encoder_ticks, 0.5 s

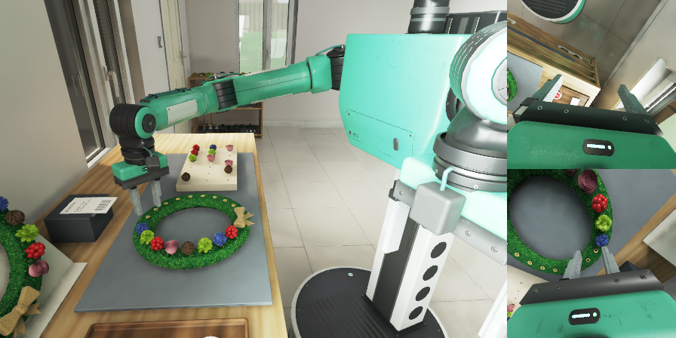R joints 77 19 -78 70 76 -92 112, 707 -94 107, 1 0 -100, 89 45 0, 39. L joints 85 82 -71 127 -82 102 -135, 417 402 252, 0 0 -100, 0 100 0, 110. Torso joints 605. Base. Camera 677 544 485, -32 -84 -43, -94 35 1
2928,2267,1156,2846,2910,997,3326,39,3013,2982,1243,3490,1113,3205,516,110,605,0,0,2048

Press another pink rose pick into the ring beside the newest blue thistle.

2913,2383,1158,3007,2930,989,3124,39,3013,2982,1243,3490,1113,3205,516,110,605,0,0,2048
